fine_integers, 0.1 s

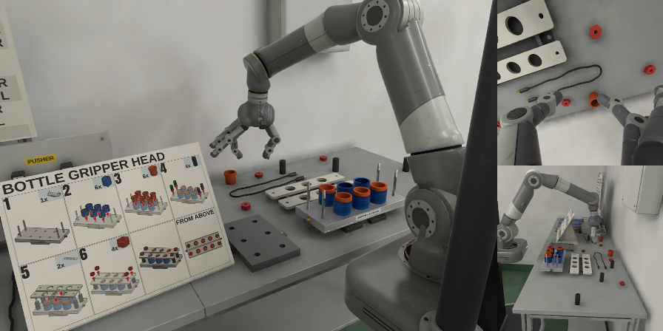R 678 35 144, 19 1 -98, 41 91 9, 63, tips 0 -44 176, 30 124 157, 0 42 178, -30 125 157. Base. Camera -268 625 524, 80 -48 -36, -53 -85 -4
67763,3478,14374,6271,28914,725,6312,0,-4414,17589,3034,12445,15667,0,4229,17772,-3034,12457,15714,0,0,0

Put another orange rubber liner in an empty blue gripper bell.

70484,4184,13292,4048,29228,382,6320,0,-4458,17593,3034,12403,15714,0,4239,17764,-3034,12463,15736,-1,-1,-1
